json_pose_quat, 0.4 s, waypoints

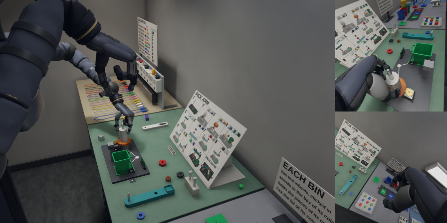R 420 -301 557, 0 0 -100, 98 19 0, 23, tips 14 21 124, 15 74 125, 6 43 74, -10 40 66, -21 39 59. L 414 226 113, -20 -33 -92, -83 55 -2, 30, tips 16 -16 124, 15 -78 126, 6 -43 71, -10 -41 61, -21 -39 56. Base. Camera 426 -872 788, 17 87 -47, 98 -18 1
{"right": {"position": [0.420, -0.301, 0.557], "rotation": [0.001, -0.635, -0.772, -0.001], "gripper": 0.023, "thumb": [0.014, 0.021, 0.124], "index": [0.015, 0.074, 0.125], "middle": [0.006, 0.043, 0.074], "ring": [-0.010, 0.040, 0.066], "little": [-0.021, 0.039, 0.059]}, "left": {"position": [0.414, 0.226, 0.113], "rotation": [0.169, 0.464, -0.864, 0.100], "gripper": 0.030, "thumb": [0.016, -0.016, 0.124], "index": [0.015, -0.078, 0.126], "middle": [0.006, -0.043, 0.071], "ring": [-0.010, -0.041, 0.061], "little": [-0.021, -0.039, 0.056]}, "base": [0.000, 0.000, 0.000]}

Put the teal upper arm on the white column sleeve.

{"right": {"thumb": [0.015, 0.021, 0.124], "index": [0.015, 0.073, 0.125], "middle": [0.006, 0.044, 0.073]}, "left": {"position": [0.418, 0.212, 0.161], "rotation": [0.164, 0.455, -0.870, 0.096], "index": [0.015, -0.079, 0.126], "middle": [0.006, -0.044, 0.074], "ring": [-0.010, -0.041, 0.064], "little": [-0.022, -0.039, 0.060]}}
